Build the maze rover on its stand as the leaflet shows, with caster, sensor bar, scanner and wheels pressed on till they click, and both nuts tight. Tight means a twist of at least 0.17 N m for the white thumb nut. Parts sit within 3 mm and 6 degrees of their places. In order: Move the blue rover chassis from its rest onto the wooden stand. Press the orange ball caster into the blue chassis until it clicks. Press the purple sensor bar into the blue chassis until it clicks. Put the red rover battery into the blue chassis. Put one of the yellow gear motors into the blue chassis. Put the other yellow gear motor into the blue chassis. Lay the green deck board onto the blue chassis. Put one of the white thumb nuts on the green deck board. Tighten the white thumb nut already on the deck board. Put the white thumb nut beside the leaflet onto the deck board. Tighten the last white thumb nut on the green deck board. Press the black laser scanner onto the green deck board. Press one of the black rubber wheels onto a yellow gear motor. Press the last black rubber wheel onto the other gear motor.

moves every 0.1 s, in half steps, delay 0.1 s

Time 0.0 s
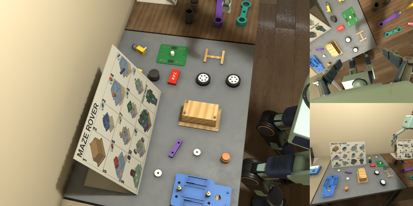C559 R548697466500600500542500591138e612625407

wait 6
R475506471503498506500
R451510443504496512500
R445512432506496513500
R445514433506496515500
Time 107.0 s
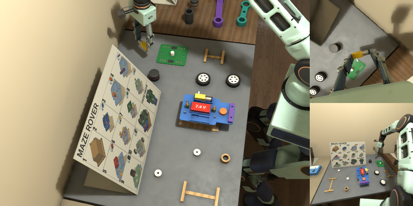C559 R469759479492600495442499582061e551659451

R535466454498534498500
R528480461498532498500
R525490464500534498500
R523494466500534500500
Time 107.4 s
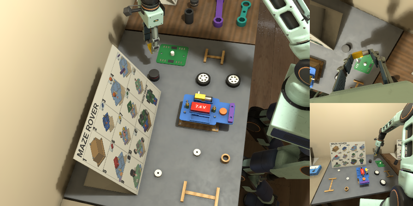C559 R476753470492600497466500594061e557648443

R521494468500532500500
R521494466498532498500
R521494464500534498500
R521492464500534500500
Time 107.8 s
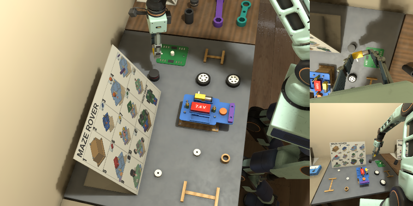C559 R480752464491600499488500599061e560644438

R521490466500532500500
R521492468500532498500
R519496469500534498500
R519494467500534500500
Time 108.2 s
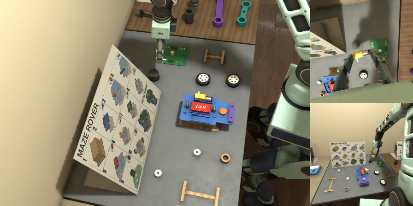C559 R485751456491600501514500599061e563639431

R521490468500532500500
R523490466500534500500
R523492466500534500500
R523492466500534498500
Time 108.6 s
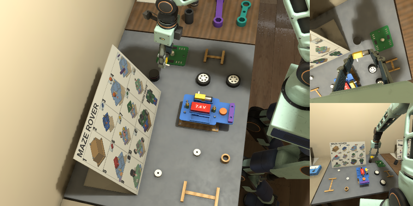C559 R490749448492600504542500591061e569634423

R521492466498532498500
R519492465498534500500
R520492460500534500500
R523494454500534498500
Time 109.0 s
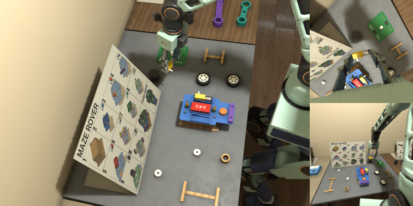C559 R495747440493600506564500577061e573631418

R523498450500534498500
R524500446500534500500
R524500446500532500500
R524500448500532498500
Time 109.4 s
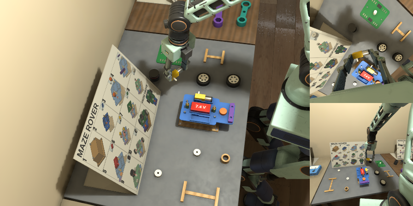C559 R500747428495600508581500558061e577629412

R524500446500534498500
R522500446498534500500
R522498446498534500500
R524500446500534500500
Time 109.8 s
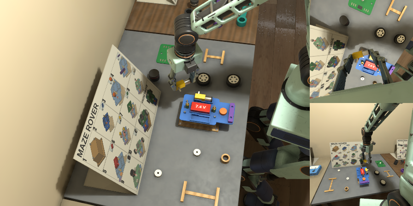C559 R505747416497600508594500535061e581628408

R522498446500534500500
R524500446498534498500
R522500448498534498500
R521500450500530500500
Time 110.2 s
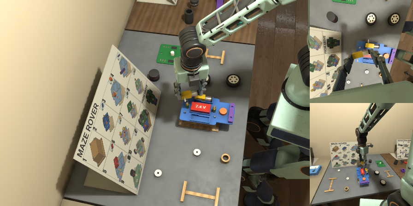C559 R510747405500600509600500509061e583627405

R519500455500528500500
R517506463500524500500
R516512471500520500500
R514518476498518500500
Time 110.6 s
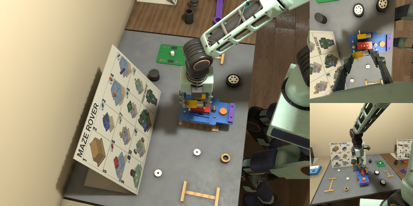C559 R514747397501600509600500492061e584627404

R513520478498518500500
R511518482500516500500
R510516486500512500500
R507520493
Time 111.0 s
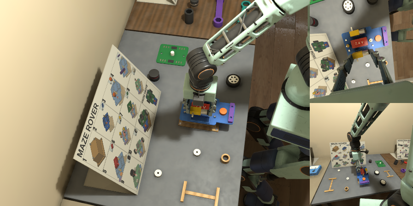C559 R517752392502600509598500479061e583627403

R504524497
R500524500
R500518500
R500510500
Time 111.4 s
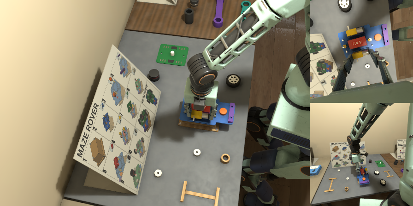C559 R517757392502600508598500478061e580628402

hold
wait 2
R500500498
R499502496
R498504498
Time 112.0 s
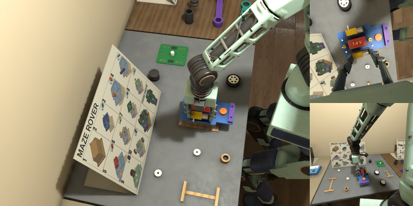C559 R517757392502600508598500478061e579628402

R498506500
R500506500
R500506500
R500506500
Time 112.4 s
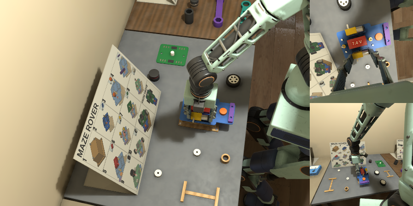C559 R517759391502600508598500478061e578629402

R500508500
R500510500
hold
R500508502
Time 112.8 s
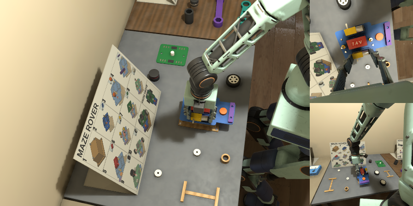C559 R517760391502600508598500478062e578629402

hold
hold
hold
hold
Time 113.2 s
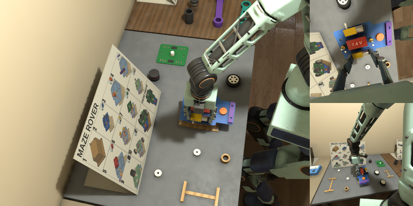C559 R517760391502600508598500478062e577629402

R500504502
R500502502
R500500502
R500500502
R500500502
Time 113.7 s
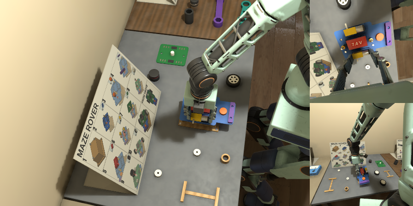C559 R517759391502600508598500478061e578629402

R500500500
hold
R500502500
R500500500
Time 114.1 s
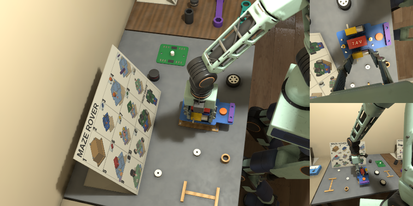C559 R517759391502600509598500478061e578629402

hold
R500498502
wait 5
R500500502
R500502502
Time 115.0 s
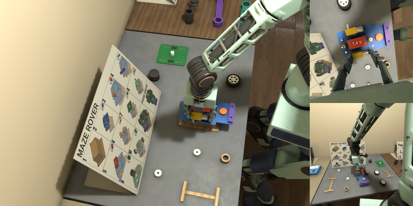C559 R517759392502600508598500478061e578629402

hold
R500504500
R500504500
hold
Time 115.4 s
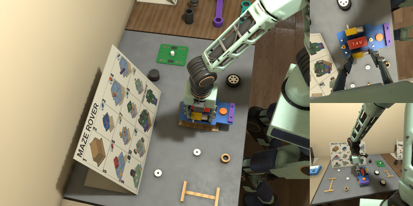C559 R517759392502600508598500478061e578629402

R500502500
hold
hold
hold
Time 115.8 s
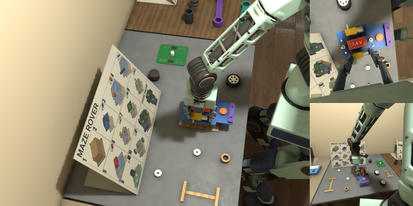C559 R517760392502600508598500478061e578629402

hold
R500502500
R500504500
R500504498
hold
R500502500
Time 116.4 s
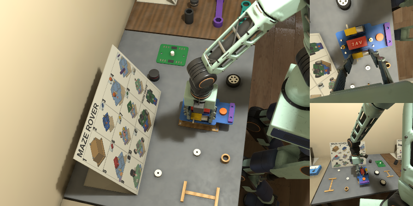C559 R517760392502600509598500478061e577629402

hold
hold
hold
R500500500500502500514
R502500500500502500510
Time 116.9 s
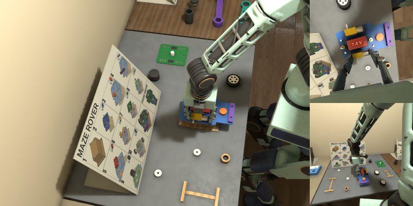C559 R517761392502600508598500478062e577629402

R502500500500500500500
R500500500
hold
hold
hold
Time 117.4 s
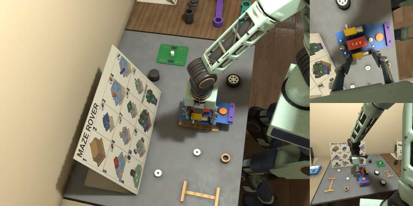C559 R517761392502600508597500478072e577629402

R500490500
R500478500
R500472500
R498472502500498500508
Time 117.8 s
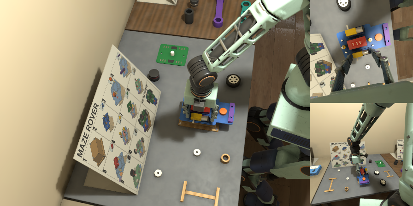C559 R517757392502600508597500478072e580628402

R499470506498492500500
R501466506496488501512
R503468506496486501500
R501476506496488501500
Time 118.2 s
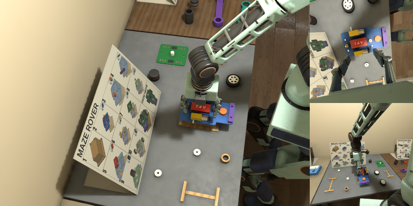C559 R517750393500600506599500485085e586627403

R501486504
hold
hold
hold
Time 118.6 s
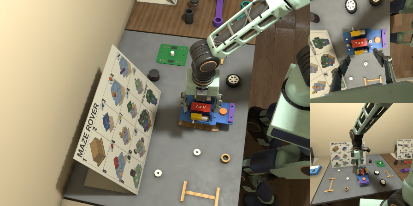C559 R517748394500600505599500488085e588626404

R496500525500502500494
R490500552498504500485
R487500573496506501500
R484498583496506501482
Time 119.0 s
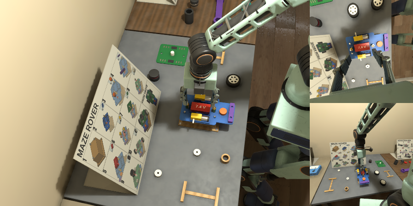C559 R515748403500600504599500485070e587626406

R479498590496506501500
R476502593496506501491
R475510591496504501500
R477518588498504500495
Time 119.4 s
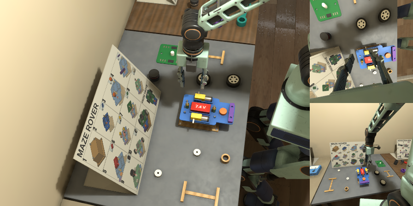C559 R510749424500600500598500481055e581628410

R477526586
R475528587502502502495
R475528591
R477528590502502500495
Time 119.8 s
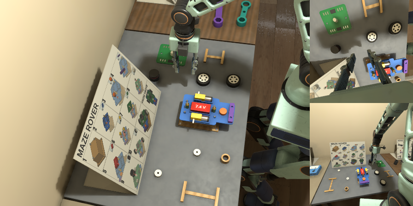C559 R506754441500600499598500480046e573631415

R477528590
R477526588502502502496
R477524586
R478526580500502502500e469532549
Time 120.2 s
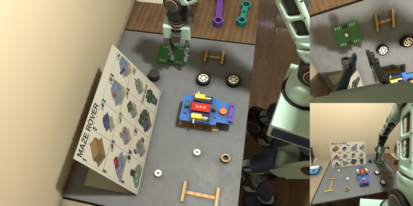C559 R500760463501600500598499478037e561639426

R480530568
R482532555
R484534543
R487534536
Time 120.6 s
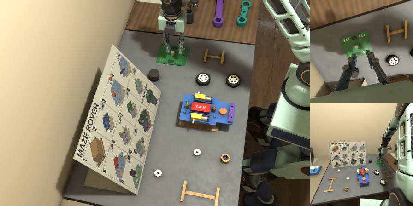C559 R496767475500600499598499478037e556644434

R488528528
R493518517
R497508509
hold
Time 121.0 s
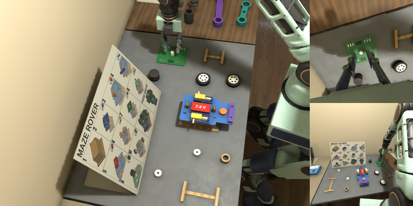C559 R494772480500600500598500478037e552650438

hold
hold
R502506498
R502514500
R502520500
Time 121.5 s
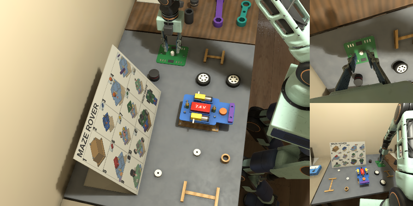C559 R494773480500600500598500478037e551650439

R502520500
R502516500
R500512500
R500508500
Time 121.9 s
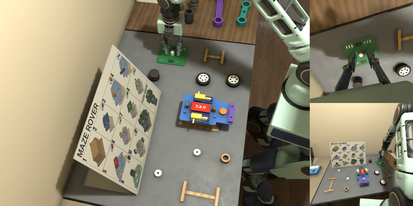C559 R495777480500600500597500478037e550652439

hold
hold
R500500500500500500471
hold
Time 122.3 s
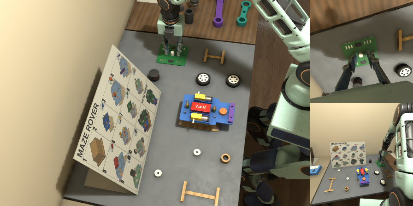C559 R495778480500600500598500478037e550652439

hold
hold
hold
hold
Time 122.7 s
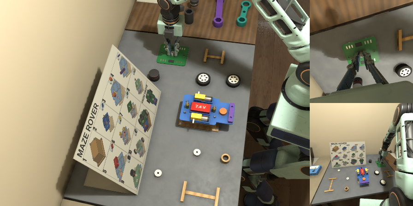C559 R495778480500600500598500478015e550652439

hold
hold
R500482500
R502464498
R504458489
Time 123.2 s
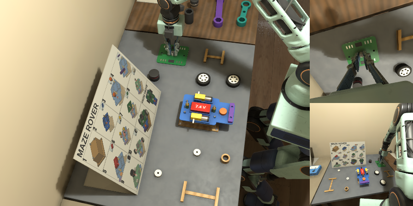C559 R495775480500600500598500478015e552650438

R511462478
R517462465
R525458452
R527452441
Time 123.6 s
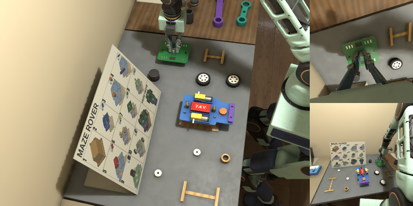C559 R497767475500600500597500478015e556645434

R530450435
R530450433
R530454435
R531472437
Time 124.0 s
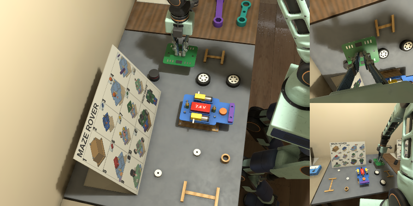C559 R504755460499600501597501478015e569634422

R532486434
R530494435
R531494437
R529492437
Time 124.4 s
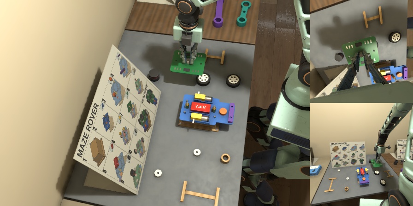C559 R511752446500600500598501478015e578629416

R528492433
R528492433
R528492433
R527494439
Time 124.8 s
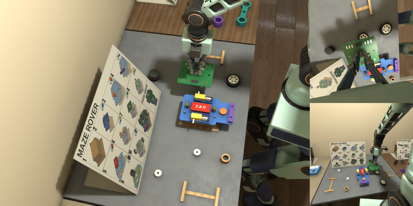C559 R517751433500600500597501478015e584627412

R523498450
R517500465
R509500478
R504500489
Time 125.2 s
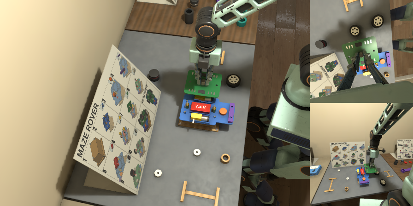C559 R522750422500600500597500478015e591626409

hold
R500498500
hold
R500500498
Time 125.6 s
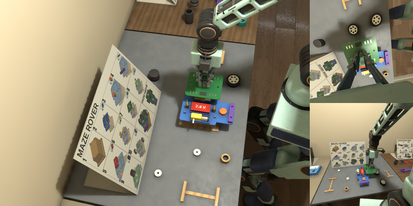C559 R523750420500600500598500478015e591626409

R495502479
R490502459
R487502453
R489502455
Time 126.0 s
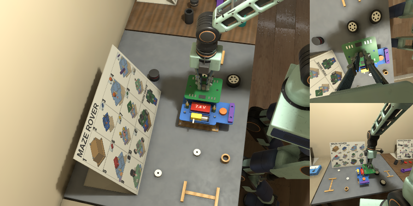C559 R521750415500600500597500478015e590626408

R490502463
R491502469
R494504473
R494504477
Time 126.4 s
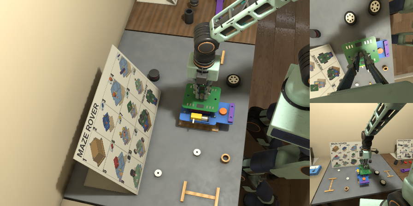C559 R519751407500600500597500478015e588626407

R497502480
R498502486
R499502494
hold
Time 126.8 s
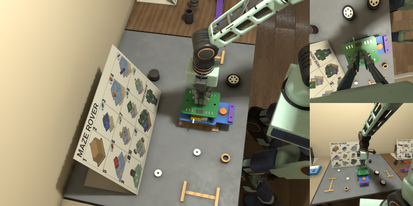C559 R518752403500600500598500478015e587626406

hold
R500502500
R500504498
R500506500
R500506502
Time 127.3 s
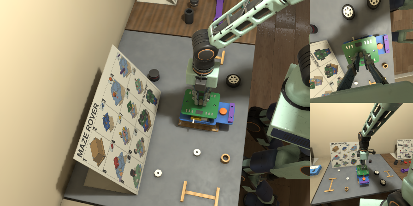C559 R518752403500600500597500478015e587626406

R500506502
R500504500
hold
hold
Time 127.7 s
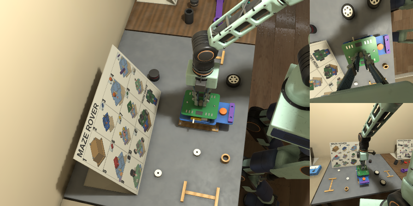C559 R518754403500600500597500478015e586627406

R502504500
R502508500
R500508500
R500508500
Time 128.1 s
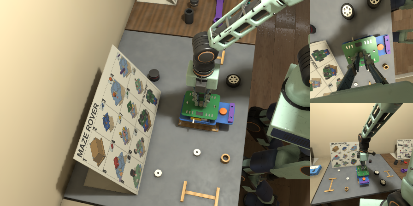C559 R519755403500600500598500478015e585627406

R500508500
R500506500
R500504500
hold
hold
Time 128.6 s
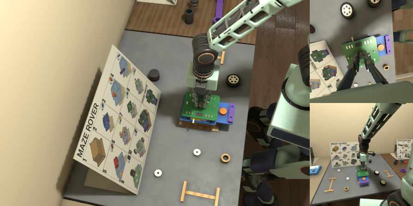C559 R519756403500600500598500478014e584627406

R500502500500500500515
R500500500500500500521
R500498500
hold
R500498500
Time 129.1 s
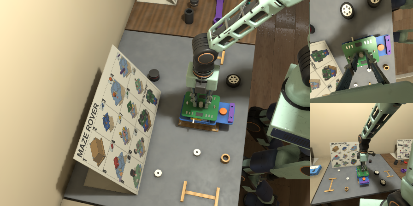C559 R519756403500600500598500478033e585627406

hold
hold
R500484500500500500503
R502468500500500500506
R502460500
